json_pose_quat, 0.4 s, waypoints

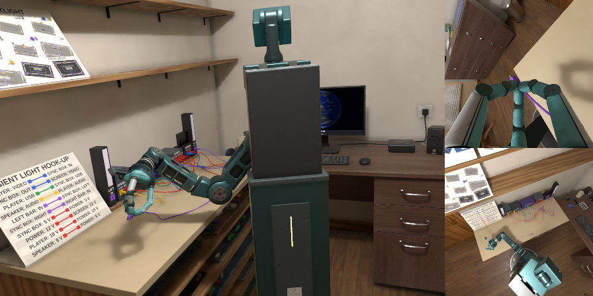R -155 478 980, -71 13 -69, 68 -11 -72, 3, tips 0 -13 152, 8 5 149, -7 4 148. Base. Camera -1206 155 1426, 97 3 -25, 1 -100 -9
{"arm": {"position": [-0.155, 0.478, 0.980], "rotation": [0.303, -0.701, -0.594, 0.251], "gripper": 0.003, "thumb": [0.000, -0.013, 0.152], "index": [0.008, 0.005, 0.149], "middle": [-0.007, 0.004, 0.148]}, "base": [0.000, 0.000, 0.000]}

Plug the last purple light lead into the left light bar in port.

{"arm": {"position": [-0.135, 0.503, 0.980], "rotation": [0.365, -0.709, -0.562, 0.221], "gripper": 0.002, "thumb": [0.000, -0.012, 0.152], "index": [-0.004, -0.002, 0.141], "middle": [0.008, -0.005, 0.136]}, "base": [0.000, 0.000, -0.001]}
